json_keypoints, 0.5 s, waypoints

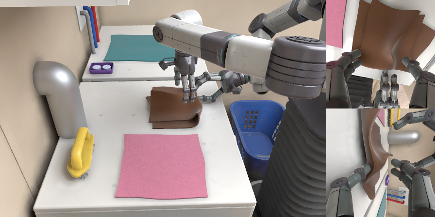R 509 -120 60, 95 15 -29, 28 5 96, 44, tips 0 -31 145, 12 30 146, -12 30 147. L 571 -76 95, -1 -5 -100, 26 -96 5, 88, tips 0 56 146, 12 -49 147, -12 -50 147. Camera 663 720 631, -2 -79 -61, -100 3 0
{"right": {"points": [395.6, -137.9, 94.3, 500.3, -121.6, 29.5, 518.2, -118.3, 90.4], "thumb": [0.0, -30.7, 145.0], "index": [11.5, 30.0, 146.3], "middle": [-11.5, 29.9, 147.0]}, "left": {"points": [572.0, -69.6, 215.1, 585.4, -128.0, 97.8, 557.2, -23.5, 92.7], "thumb": [0.0, 56.0, 145.7], "index": [11.5, -49.2, 146.6], "middle": [-11.5, -49.6, 146.7]}}

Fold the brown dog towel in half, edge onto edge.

{"right": {"points": [405.7, -162.4, 103.3, 500.6, -131.5, 29.4, 522.9, -124.0, 88.8], "thumb": [0.0, -31.0, 145.1], "index": [11.5, 30.3, 146.4], "middle": [-11.5, 29.8, 147.1]}, "left": {"points": [541.1, -23.5, 229.7, 575.1, -73.5, 119.1, 532.0, -11.1, 104.6], "thumb": [0.0, 40.4, 145.7], "index": [11.5, -33.5, 146.6], "middle": [-11.5, -33.6, 146.7]}}
